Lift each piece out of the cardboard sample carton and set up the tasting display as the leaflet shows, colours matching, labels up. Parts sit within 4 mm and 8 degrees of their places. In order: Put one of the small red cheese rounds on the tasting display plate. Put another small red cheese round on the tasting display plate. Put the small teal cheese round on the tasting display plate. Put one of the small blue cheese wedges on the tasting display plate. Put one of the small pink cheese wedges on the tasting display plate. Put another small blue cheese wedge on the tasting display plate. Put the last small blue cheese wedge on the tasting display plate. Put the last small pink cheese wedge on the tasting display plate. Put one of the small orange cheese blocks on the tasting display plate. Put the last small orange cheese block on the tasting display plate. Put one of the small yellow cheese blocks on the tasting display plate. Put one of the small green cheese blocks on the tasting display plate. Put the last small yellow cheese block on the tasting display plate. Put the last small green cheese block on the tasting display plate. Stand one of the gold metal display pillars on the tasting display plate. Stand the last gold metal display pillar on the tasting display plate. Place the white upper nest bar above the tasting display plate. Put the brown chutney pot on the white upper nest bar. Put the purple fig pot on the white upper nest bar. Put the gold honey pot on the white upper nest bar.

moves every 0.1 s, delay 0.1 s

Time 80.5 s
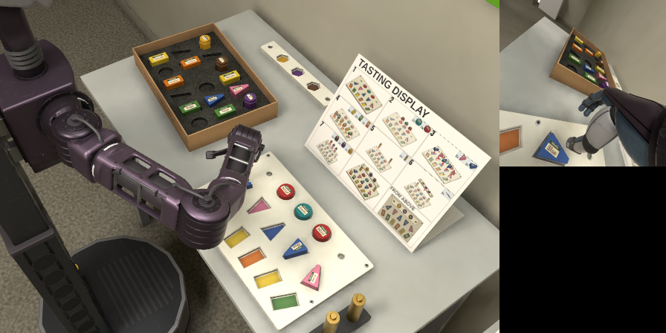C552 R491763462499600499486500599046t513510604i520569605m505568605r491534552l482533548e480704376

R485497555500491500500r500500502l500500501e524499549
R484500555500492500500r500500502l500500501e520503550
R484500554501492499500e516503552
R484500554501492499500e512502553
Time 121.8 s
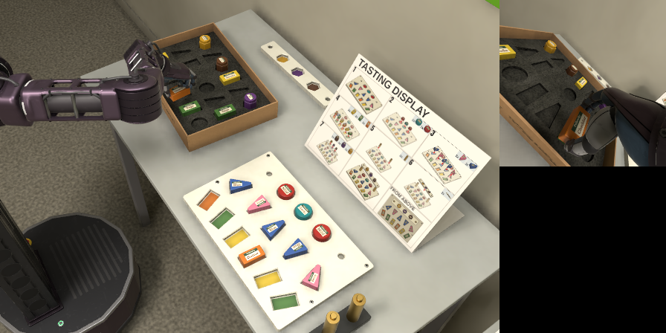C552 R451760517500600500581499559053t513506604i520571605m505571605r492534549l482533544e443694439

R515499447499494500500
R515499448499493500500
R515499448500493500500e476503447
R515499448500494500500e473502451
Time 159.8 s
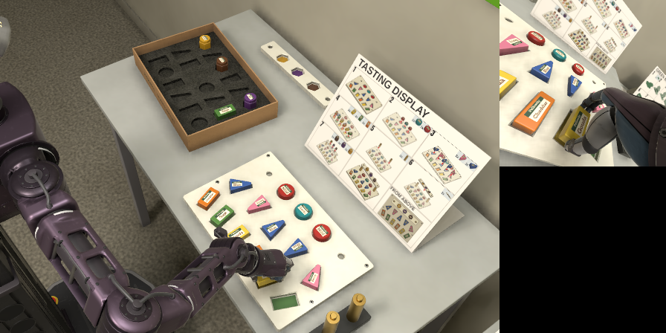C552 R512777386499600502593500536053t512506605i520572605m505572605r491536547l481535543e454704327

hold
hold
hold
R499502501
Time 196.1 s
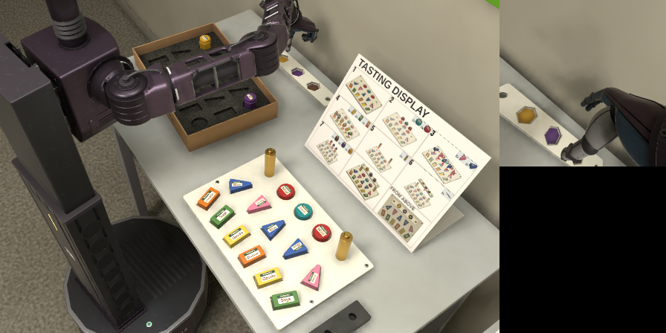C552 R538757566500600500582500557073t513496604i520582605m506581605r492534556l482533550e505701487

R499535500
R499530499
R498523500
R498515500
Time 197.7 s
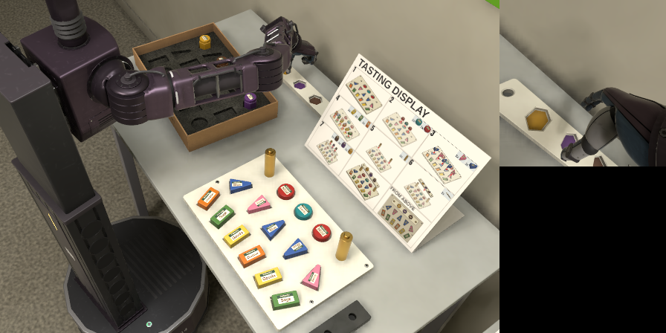C552 R538771557500600500583500556073t513496604i520582605m506581605r492534556l482533550e509707479

R499512494
R499508499
R499504500
hold
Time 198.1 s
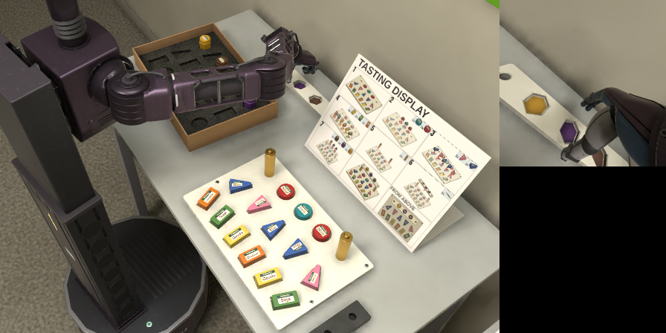C552 R539775553500600500583500555073t513496604i520582605m506581605r492534556l482533550e510710476

hold
hold
R499507497
R499514495500501500500
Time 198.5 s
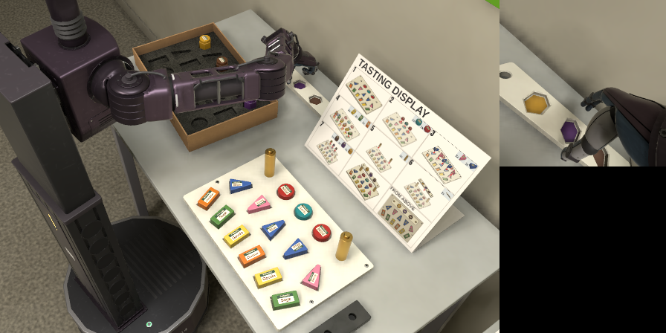C552 R539777552500600500583500555073t513496604i520582605m506581605r492534556l482533550e510710475

R499517495
R499515498
R498511500
R498507501
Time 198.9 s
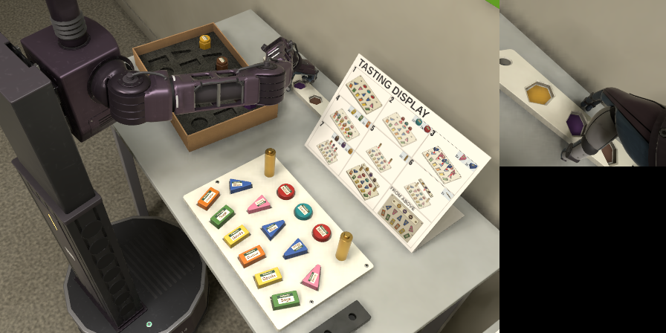C552 R539783551500600500584500555073t513496604i520582605m506581605r492534556l482533550e509714476

hold
hold
R499499500
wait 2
Rt500514500i500489500m500488500
R499498500
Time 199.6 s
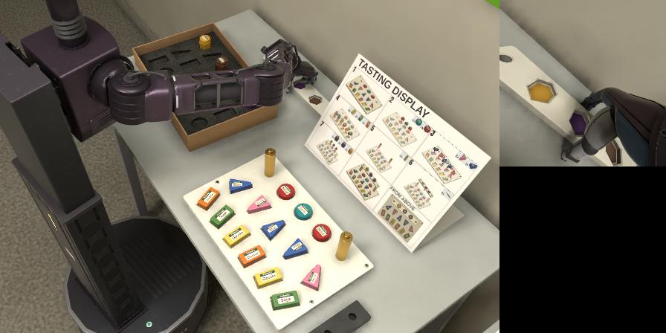C552 R539784551500600500584500555072t513497604i520582605m506581605r492534556l482533550e509715476

Ri500489500m500488500
Ri500496500m500501500
Rt500509500i500498500m500496499l500500499
Rt501524497i499491500m499489498r500500498l500500498
Rt502537491i499483498m499481496
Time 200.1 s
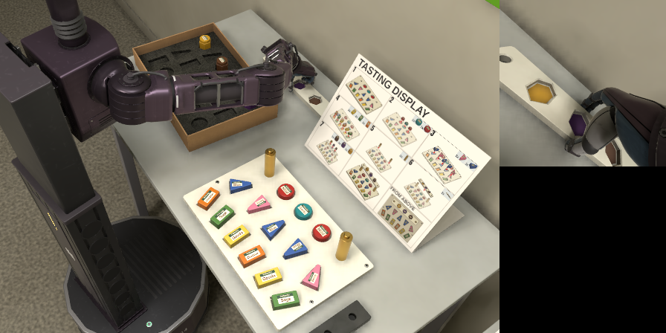C552 R539784551500600500584500555053t513507604i520572606m506573605r492534556l482533550e509715476

Rt503539489i499481498m499480495r500500497l501500498
R498497500t503539488i499479497m500479494l501501498
R498493500t503539488r500500498e501493499
R498483500t503537489i499481497m500480495r500500498l500500498e503487498
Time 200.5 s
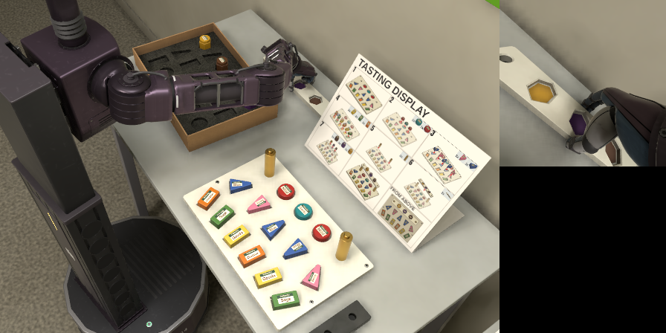C552 R539784551500600500584500555050t513509605i520572606m505572605r492534553l482533548e509715476

R497471499t502531492i499484498m499483496r500500498l500500498
R490459494t502525495i499488499m499487498r500500498
R480453489t501518497i499491499m499490498r500500498l500500498
R469456482t501514499i499494500m500492499r500500498
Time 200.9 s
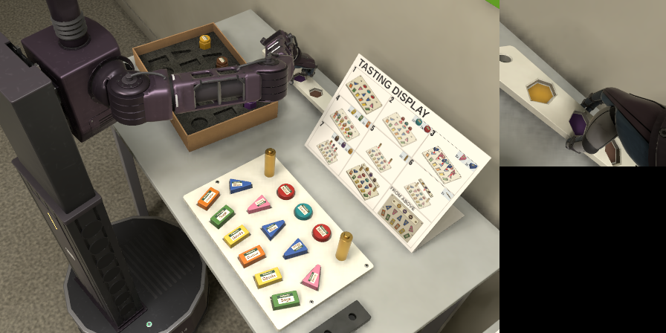C552 R537772550500600500584500555050t513509605i520572605m506572605r492534550l482534545e512705471

R462462477t501511499i499495500m500493499r500501498l500501498
R458470472t501513499i499494500m500492499e505481473
R457475469t501520497i499491499m500489498e503477475
R457478466t502532493i499485499m499484497r500501499e500471479
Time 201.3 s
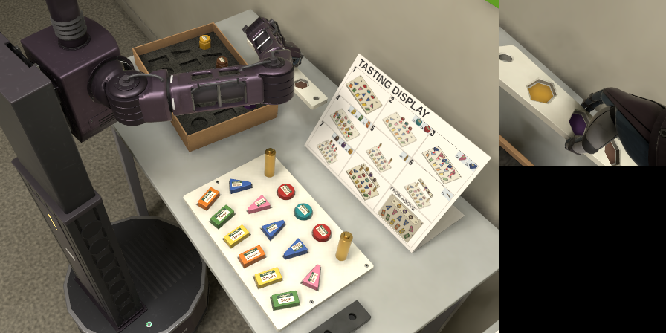C552 R522757540501600501584499555051t513508605i520572605m506572605r492534548l482535543e514697460

R459483462t503540488i499480497m499480495e499477477
R464484457t503540488m499480495e499484470
R472487452i499480497m500479495r499501499e499492461
R488491449t502537489i499481497m500480495e497499449
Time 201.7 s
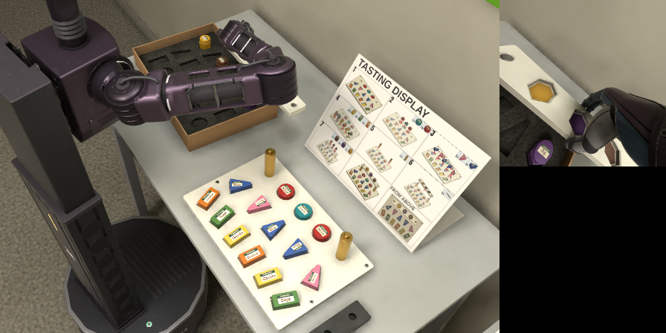C552 R508751526501600501584499555050t514509605i520571605m505571605r492535548l482535543e514690451

R503494447t501531492i499485498m500484496e492506440
R520497450t500524496i499489499m499487498e487510433
R533498456t500518498i499492500m499490499
R541499462t500514499i500494500m500493499
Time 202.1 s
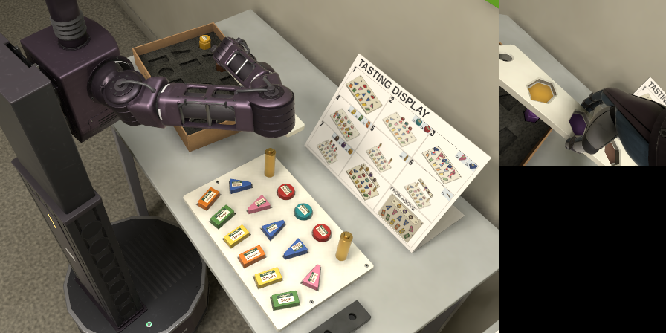C552 R510748503500600501584499555050t513509605i520572605m505572605r491536547l482535543e509693422

R544499466499499500500t500511499i500495500m500494499
R546499469t500513499i500494500m500493499
R548499470t501522497i499490500m500489498r500500501
R548499470t503534492i499484498m500482496l500500501
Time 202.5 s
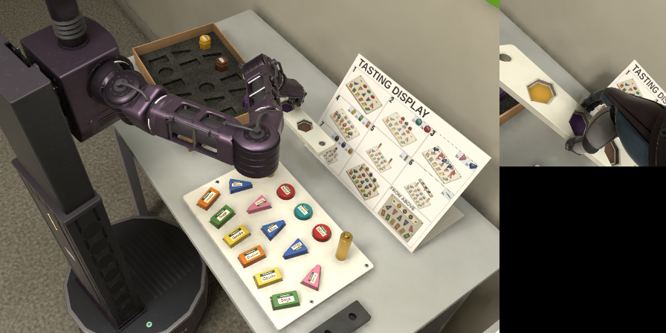C552 R529749489500600500583500556051t513508605i520572605m505572606r491536547l482535543e501698407

R547499470t504541487i498480497m499479494
R545498468i498479497
R541498468m499479494r500500499l500500499
R531499471t503537489i499481497m500480495
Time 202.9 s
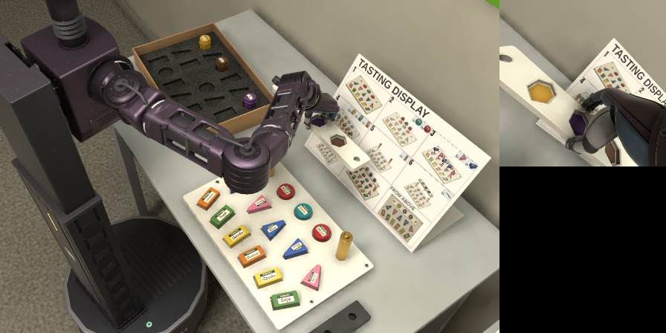C552 R549749476499600500583500556050t513509605i519571605m505571605r491536548l481535544e498700402

R522499476t502531492i500484498m500484496r500501499
R510498486t500523496i500489499m500488498
Rt500518497i500492499m500491498
Rt500514499i500494500m500493499
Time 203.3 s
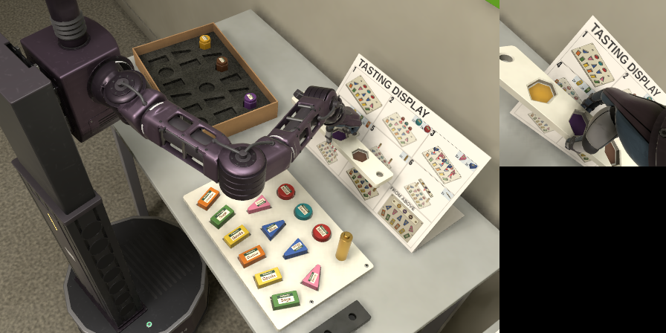C552 R557749467500600500583500556050t513509605i520572605m505571606r491536547l481535543e496701401

Rt500510499i500495500m500494499
R499499501t500512499m500493499
Rt501520497i499491499m500489498r500499501l501500501
Rt502531493i499485498m499484496
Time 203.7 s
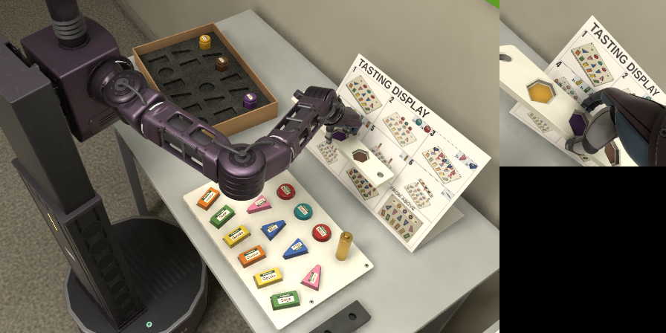C552 R557749467500600500583500555052t513508604i520572605m506572606r491537547l481535543e496701401

R499499501t503540488i498480497m499479494
Rt503541487r500500499
R499499501t503539488l500500499
Rt502536490i499482498m500481496
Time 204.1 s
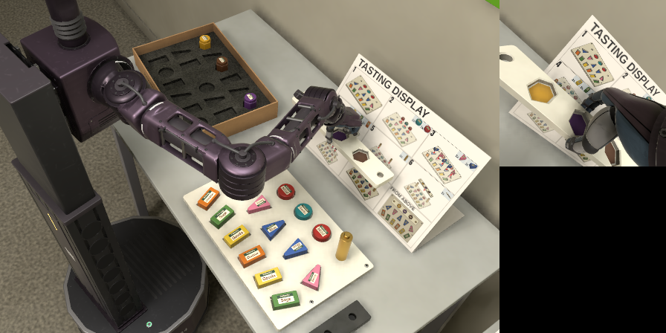C552 R557749467500600500583500555050t513509604i519571605m505571605r491536548l482535544e497701401

Rt501529494i500486499m500485497r500501499
Rt501522496i500489499m500488498
Rt500514498i500493500m500492499 B496502500
Rt500511499i500495500m500493499 B486508500
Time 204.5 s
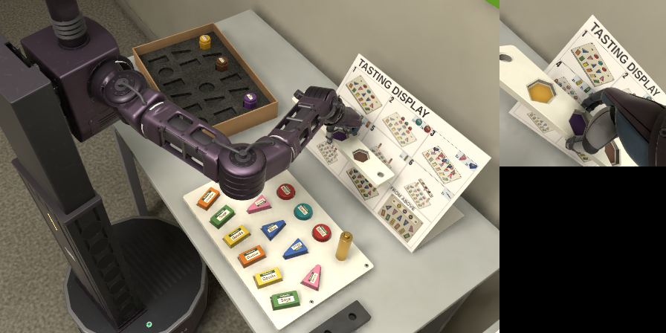C552 R557749468500600500583500555050t513509605i520572605m506572605r491536547l482535543e497701401

Rt500510499i500496500m500494499 B472516500
Rt501515499i499493500m500492499r500500501l500500501 B461523500
Rt501524496i499489499m499488497r500499501 B455526499
R497497500t503536491i499483498m499482496 B457525499
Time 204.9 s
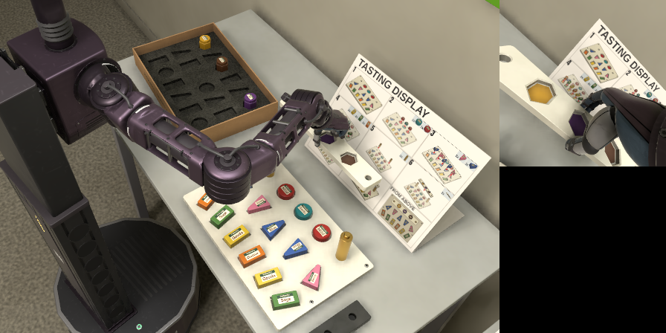C552 R546749465500600500583500555052t513507604i520572605m506572605r491536547l482535543e485701398

Rt504541487i499480497m499479494 B465520500
B477513500
Rt503538489m500480495r500501499
Rt502534491i498483498m500482496l501500499
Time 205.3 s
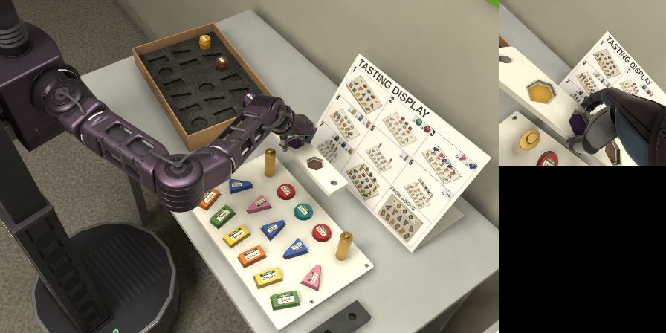C552 R528748460500600500583500555050t513509604i520571605m505571605r492536548l481535543e468701394

Rt502527494i499487499m499486497
Rt501520497i499491499m499489498
Rt501515498i499493500m499492499
Rt501511499i500495500m500494499
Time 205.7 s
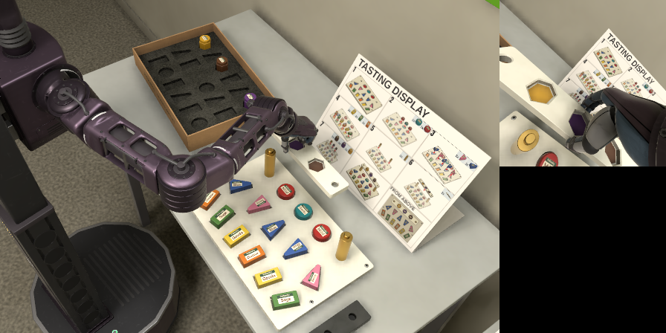C552 R529749460500600500583500555050t513508604i520571605m505571605r492536547l482535543e468701394

hold
Rt500514499i500493500m500492499r500500501l500500501
Rt501524496i499488499m500487498r500499501
Rt502537491i499482498m500481496
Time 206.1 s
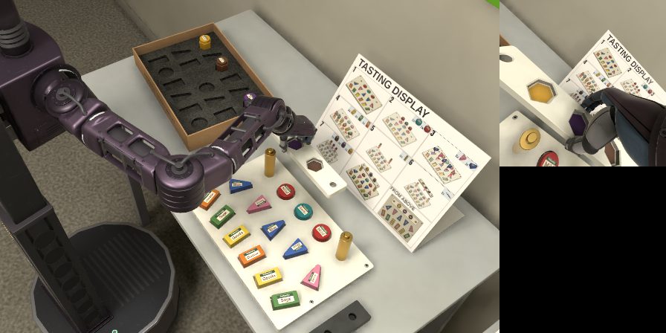C552 R529749460500600500583500555052t513508604i520572605m505572605r492536547l482535543e468701394

Rt503541487i498479497m499479494
R501496491i498480497r500500499
R504493478t503539489i498481498m499481495
R506492466t502535491i499483498m500482496r500501499l500500499
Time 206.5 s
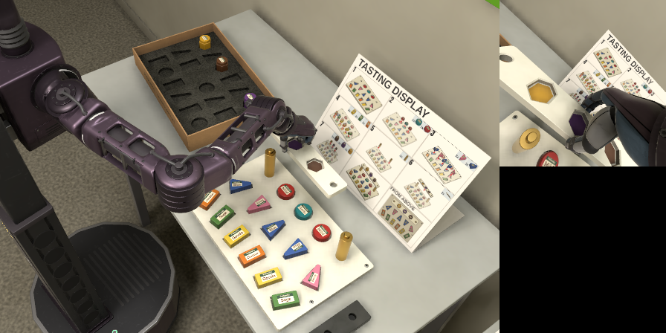C552 R529748459500600500583500555050t513509604i519571605m505571605r492536548l482535543e468701393

R507495460t501528494i500486499m500485497
R508498458500499500500t501521496i500490499m500489498
R508500460t500516498i500493500m500492499
R506503467t500512499i500495500m500494499
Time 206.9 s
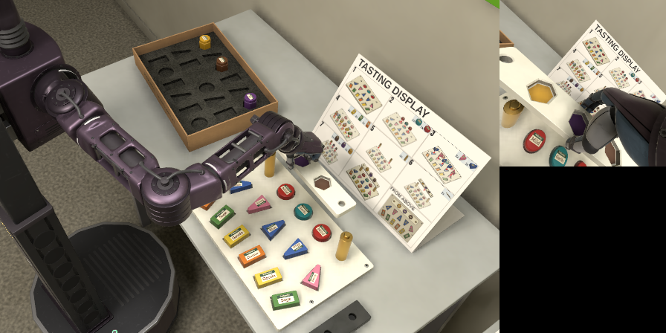C552 R532747443500600500583500556050t513508605i520571605m505571606r492536547l481535543e462703387

R504507476
R502508487t500518498i500492499m500491498
R500507496t501528495i499487499m500486497r500500501l501500501
R499505501t503539489i499481498m500480495
